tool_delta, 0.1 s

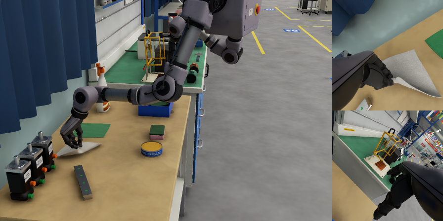R 45 503 2009, 5 100 7, -8 -7 99, 96, tips 15 -12 123, 26 105 124, 5 106 125, -16 106 122, -40 102 103. L -353 702 1320, 25 97 3, 97 -25 6, 0, tips 14 -36 126, 21 -50 126, 5 -49 126, -12 -43 56, -28 -40 51. Base. Camera 750, 1 38 92, 100 -1 0

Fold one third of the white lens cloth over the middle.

R500500500t500500500i500500500m500500500r500500500 L501496499494504483500t501487496i499508497m500506497r500501500l500501501 B500500500
